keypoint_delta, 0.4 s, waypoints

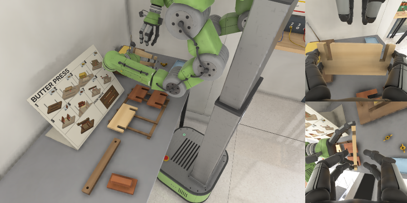R -26 578 959, -26 89 -37, 52 45 73, 35, tips 18 -25 147, 18 26 147, -18 26 146, -18 -26 146. L -51 660 924, 50 47 73, 82 0 -57, 126, tips 18 87 138, 18 -88 138, -18 -88 138, -18 87 138. Base. Camera 819, 0 74 68, 100 0 0

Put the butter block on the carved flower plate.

R500499500500497494503501501t500500500i500501500m500500500r500500500 L500500502501496502499498500t500480508i500526510m500526510r500478509
